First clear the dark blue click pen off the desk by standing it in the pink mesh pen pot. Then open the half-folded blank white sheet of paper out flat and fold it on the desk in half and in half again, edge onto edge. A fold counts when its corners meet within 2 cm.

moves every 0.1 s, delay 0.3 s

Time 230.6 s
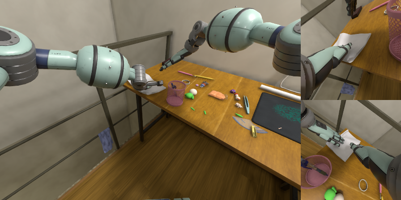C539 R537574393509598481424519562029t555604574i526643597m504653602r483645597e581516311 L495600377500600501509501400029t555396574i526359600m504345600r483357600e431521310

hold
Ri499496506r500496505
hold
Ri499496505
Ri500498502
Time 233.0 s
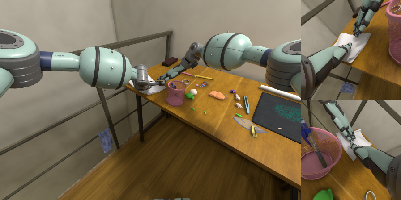C539 R534594394510599496409510540027t555604574i526639603m504653602r483641602e584528313 L496600377500600501510501401029t555396574i526359600m504345600r483357600e431522310

R500507497
R500504497
R500504497
hold
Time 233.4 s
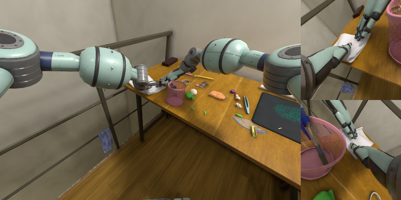C539 R534597394509600497409510540027t555604574i526639602m504654601r483641602e585530313 L496600378500600501510501401029t555396574i526359600m504345600r483357600e430522310

hold
hold
L500498498
L500495498
L500489499499500500500
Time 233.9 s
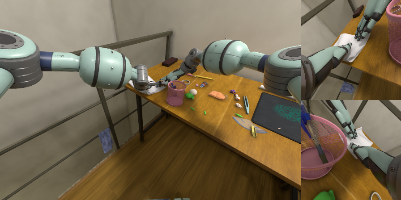C539 R534598394508600497409509540028t555604574i526639602m504654601r483641602e585530313 L496600378500600501510501401029t555396574i526359600m504345600r483357600e430522310

L498484499
L493481497499502500500
L491484496500504500500
L494491497
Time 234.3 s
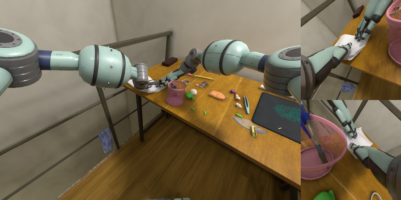C539 R534598394508600497409508540028t555604574i526640602m504655600r483641602e585530313 L496597377500600500510500401028t555396574i526359600m504346602r483358601e430520310

hold
R501502497
R500499498500500500500
hold
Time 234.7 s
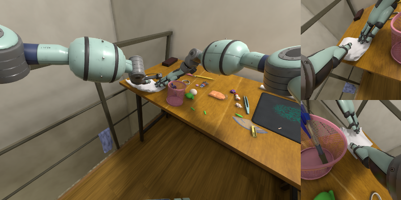C539 R534598394508600497409509540028t555604574i526640601m504655600r483641602e585530313 L493592376500600501507501400028t555396574i526359600m504347602r483358601e426518308

hold
hold
hold
R501500497
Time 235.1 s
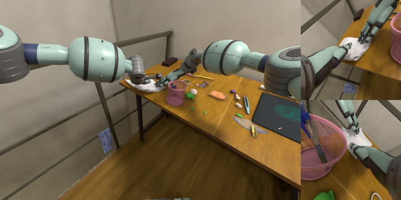C539 R534598394507600497409508540027t555604574i526639602m504654601r483641602e585530313 L493592376500600500507500400028t555396574i526359600m504347602r483358601e426518308

hold
L503504500500498500500
L505508501500497500500
L500502499500499500500
L491490496500503500500
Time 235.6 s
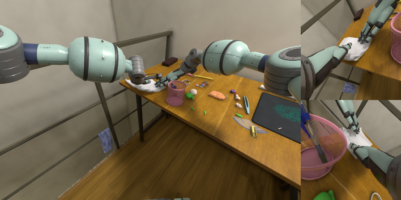C539 R534598394508600497409508540027t555604574i526639602m504654601r483641602e585530313 L494593377501600500508500400028t555396574i526359600m504347602r483358601e427519308

R500499497 L480482493500508500500
L474482490500511500500
L472483490500511500500e470497489
L473485490500511500500e473496488
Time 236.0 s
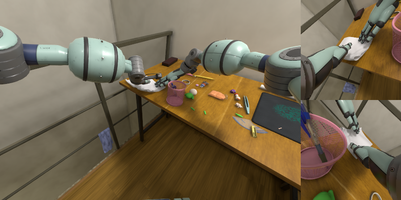C539 R534598394507600497409508540028t555604574i526639602m504654601r483641602e585530313 L491591376500600500504500400028t555396574i526359600m504347602r483358601e423518307

L479488492500509500500e480500491
L486492493499506500500e488505496
L493496496
hold
